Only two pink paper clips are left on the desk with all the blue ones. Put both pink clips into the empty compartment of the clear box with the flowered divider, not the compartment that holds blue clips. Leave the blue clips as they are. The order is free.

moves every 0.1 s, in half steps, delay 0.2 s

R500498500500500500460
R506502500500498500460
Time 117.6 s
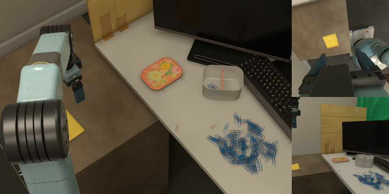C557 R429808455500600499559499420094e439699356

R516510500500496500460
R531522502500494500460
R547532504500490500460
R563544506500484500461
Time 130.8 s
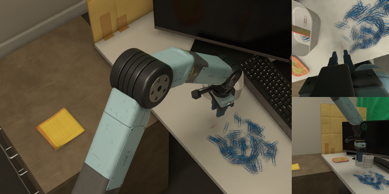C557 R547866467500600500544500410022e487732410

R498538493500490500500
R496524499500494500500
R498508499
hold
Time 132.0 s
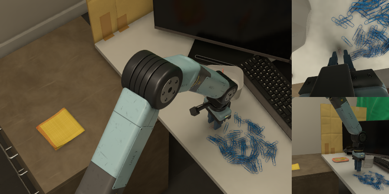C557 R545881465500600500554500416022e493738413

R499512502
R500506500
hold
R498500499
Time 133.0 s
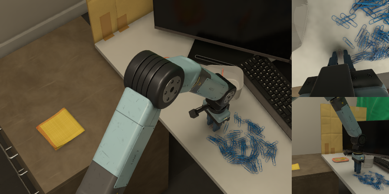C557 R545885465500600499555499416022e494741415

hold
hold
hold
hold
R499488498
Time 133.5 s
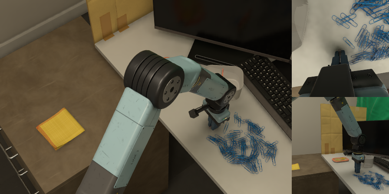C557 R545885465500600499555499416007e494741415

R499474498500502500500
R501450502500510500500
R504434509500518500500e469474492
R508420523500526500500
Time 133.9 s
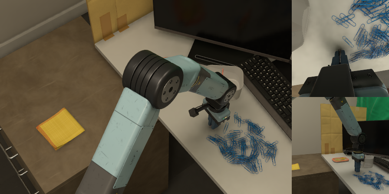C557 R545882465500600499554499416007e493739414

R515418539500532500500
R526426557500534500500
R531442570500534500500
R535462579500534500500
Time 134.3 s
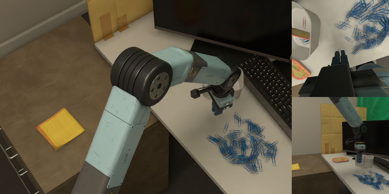C557 R548866472500600500535500406007e487735413

R536472582500534500500
R537484580500532500500
R535488573501530498500
R527494561501526498500
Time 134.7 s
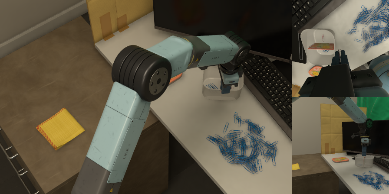C557 R555858489499600499510499401007e486742421

R521498547502520501500
R513506530502512501500
R508508517500508500500
R502504509
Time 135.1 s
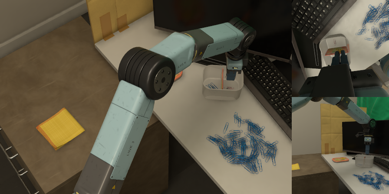C557 R561858501499600499493499400007e489753429

hold
hold
hold
R501504498
R502516501
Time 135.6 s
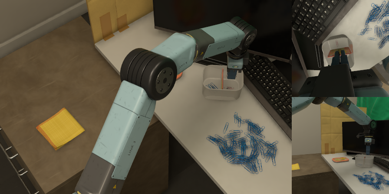C557 R562860503499600499491499400007e490756431

R502532501
R501542502
R501554502
R499562502
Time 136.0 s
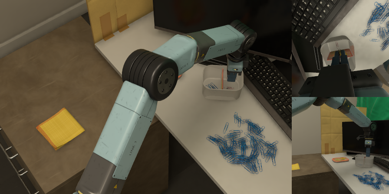C557 R562865503499600499491499400007e491758432

R500558500
R500550500
R500534500
R498522499
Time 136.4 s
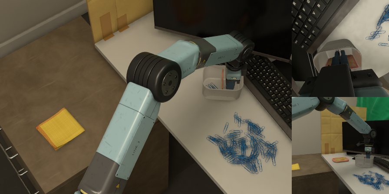C557 R562879503499600499491499400007e494765435

hold
hold
R500496500
hold
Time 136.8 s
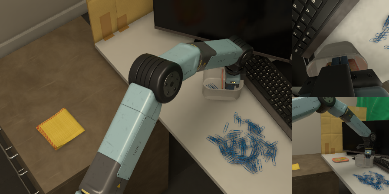C557 R562883504499600499491499400007e495768436

hold
hold
R498494499501500498515
R498494499501500498513
hold
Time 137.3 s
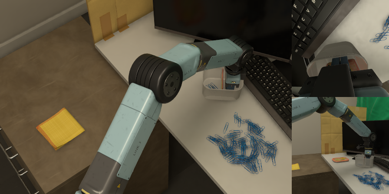C557 R562883504499600499491499400007e495768436

R501496498
hold
hold
R500490500
R501478498
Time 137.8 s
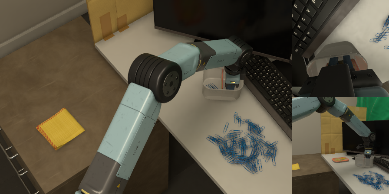C557 R562883504500600499491499400020e494768436

R499460498
R499440498
R499426498
R499416498
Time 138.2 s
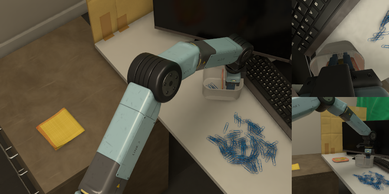C557 R563879503500600499491499400020e494766435

R497420497
R496430499
R498448499
R500462500
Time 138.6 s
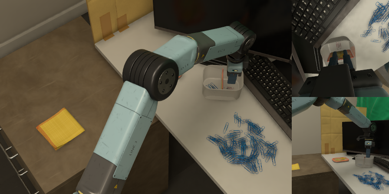C557 R562864503500600500491500400020e491758431

R501476498
Re495498503
hold
hold
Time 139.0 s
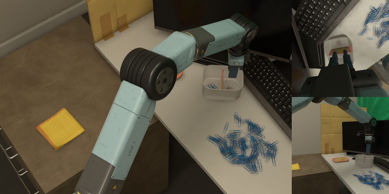C557 R562856503500600499491499400020e490754429

hold
R493486494500500500540
R487476486500500500540
R479460476500500500540
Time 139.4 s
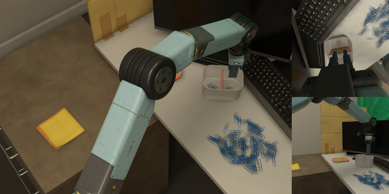C557 R562855503500600499491499400020e490755430

R476450467500500500540
R471438461500500500540
R471436459500500500540
R474444464500500500540
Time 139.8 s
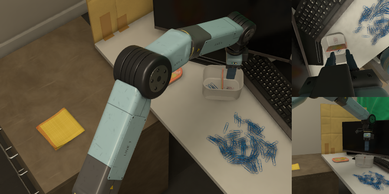C557 R559849498500600499491499400039e486747426

R479456472499500502537
R483470479
R490478485
R494486492
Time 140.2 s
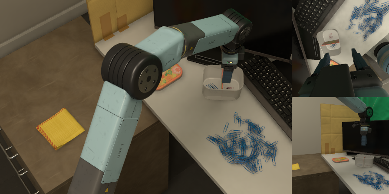C557 R554839492500600500491500400071e480736418

hold
R498496499
hold
hold
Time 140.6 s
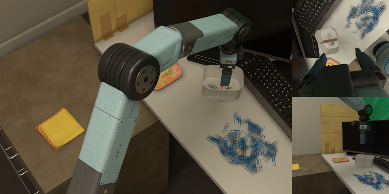C557 R552835489499600499491499400094e479734416

hold
hold
hold
hold
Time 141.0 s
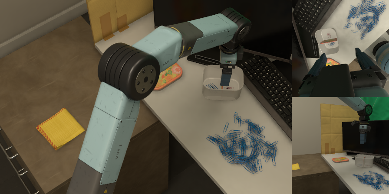C557 R552835489499600499491499400094e479734417

hold
hold
hold
hold
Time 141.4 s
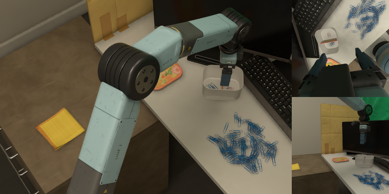C557 R552835489499600499491499400094e479734417

done
